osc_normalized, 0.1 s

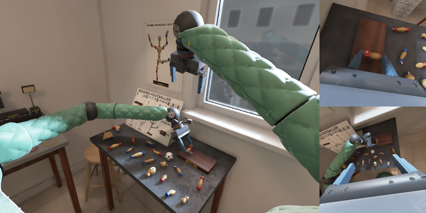R 719 -71 470, 35 19 -92, 7 -98 -17, 110. L 865 -22 62, -1 -63 -77, -100 1 1, 53. Camera 216 -413 630, 66 64 -39, 70 -72 2

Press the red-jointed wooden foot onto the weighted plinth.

[0.000, 0.000, 0.000, 0.000, 0.000, 0.000, -1.00, -0.002, -0.002, -0.014, 0.000, 0.000, 0.000, 0.20]
